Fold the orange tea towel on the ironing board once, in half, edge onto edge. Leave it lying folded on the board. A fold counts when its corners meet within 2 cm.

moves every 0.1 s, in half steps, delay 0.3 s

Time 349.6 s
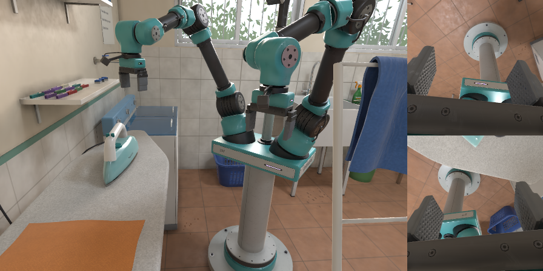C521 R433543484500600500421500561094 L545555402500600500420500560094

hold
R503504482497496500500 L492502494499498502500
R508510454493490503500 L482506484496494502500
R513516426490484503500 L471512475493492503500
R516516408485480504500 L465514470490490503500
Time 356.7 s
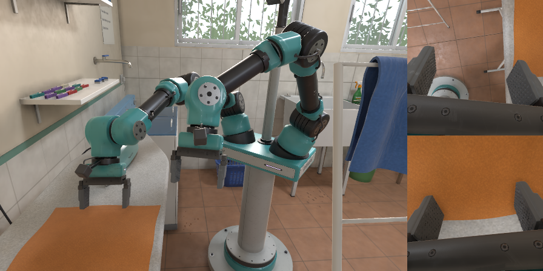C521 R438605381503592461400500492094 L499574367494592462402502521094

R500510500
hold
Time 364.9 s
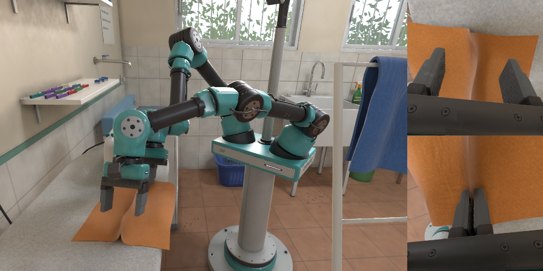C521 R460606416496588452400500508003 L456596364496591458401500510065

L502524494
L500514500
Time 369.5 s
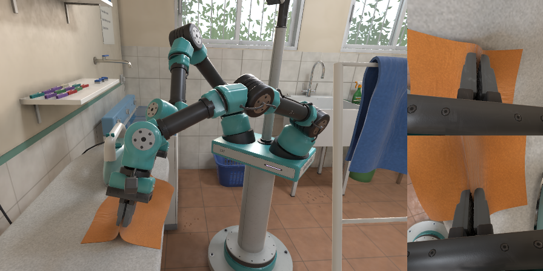C521 R456594416477584452403476505003 L456595361478587456403477502003

R446448496500496532500 L456448493500494532500
R439456493498496533500 L449458493498494533500
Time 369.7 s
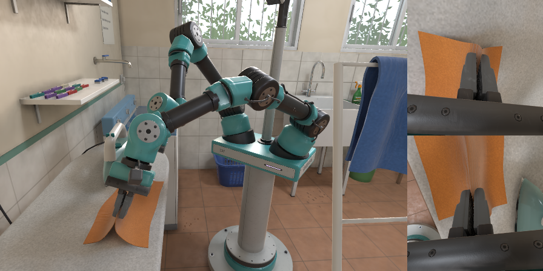C521 R453588416468581451406465503003 L454589361468584455406465500003

R434466492497494532500 L444468492498494533500
R435482495497494532500 L444482492497496532500
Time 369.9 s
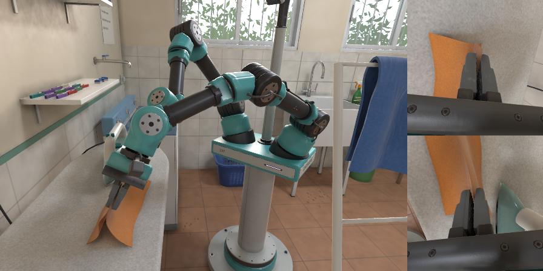C521 R448582415460577450411454501003 L450582360460579455411454498003

R442496495497494532500 L451496492495496531500
R463514496498496520500 L472514495498496520500
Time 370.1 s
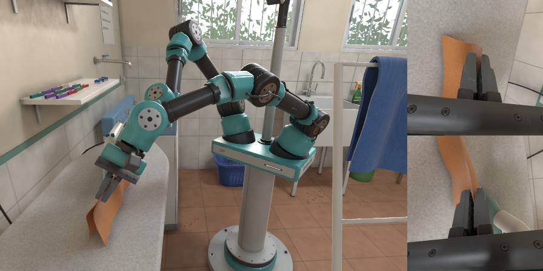C521 R441577414451571449418443499003 L444578360451574453418443496003

R490526500498500506500 L494526498
R520526502501500496500 L520526500500500497500
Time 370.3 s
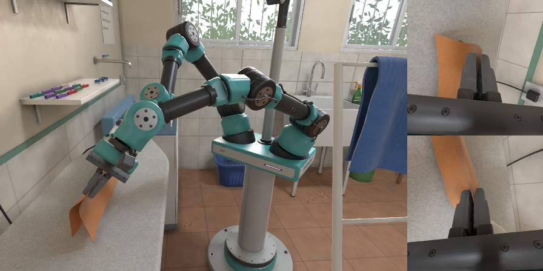C521 R434576414444564447425433498003 L438577359444567452425434496003

R541518505503500490500 L540518502500500490500
R559514507502500487500 L558512505500500486500
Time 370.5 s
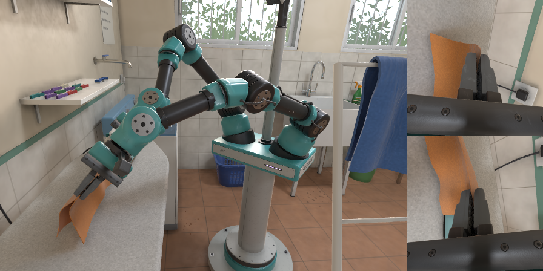C521 R431578414441560446429429498003 L436578359440563451429429495003

R570518508502500484500 L571518507502500484500
R574528506502500484500 L577526506500500486500
